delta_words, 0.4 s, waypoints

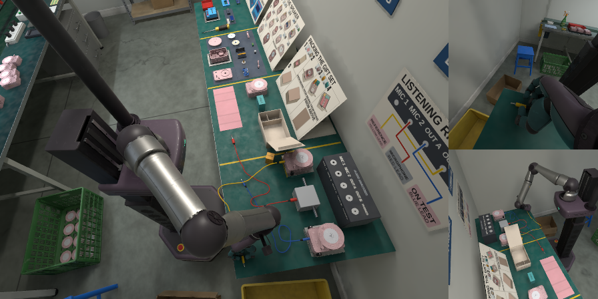R -39 981 62, 4 88 -47, -100 0 -8, 9, tips 17 30 106, 18 64 108, 6 43 74, -10 40 66, -21 39 60. Base. Camera 997, -10 87 49, 99 11 0

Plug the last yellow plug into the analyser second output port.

R down 22 open 1t500499500i500500500m500500500r500500500l501500500 B500500500
